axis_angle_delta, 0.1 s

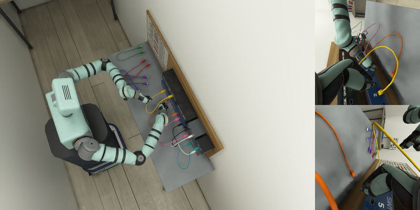R 630 -108 942, 70 10 -71, -15 99 0, 0, tips 13 33 104, 14 45 105, 5 37 62. L 529 -22 1027, 66 26 -71, -36 93 0, 0, tips 13 -32 105, 14 -47 106, 5 -37 62. Base. Camera 287 -607 2576, 16 31 -94, 91 -42 2

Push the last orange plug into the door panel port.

right position: 0.1 2.6 -2.4; rotation: -0.06 0.07 1.00 3.0; gripper: 0.1; thumb: 0.1 0.7 -0.3; index: 0.1 -0.7 -0.3; middle: 0.0 0.0 -0.1
left position: 0.0 0.0 0.0; thumb: 0.0 0.0 0.0; middle: 0.0 0.0 0.0
base: 0.0 0.0 0.0
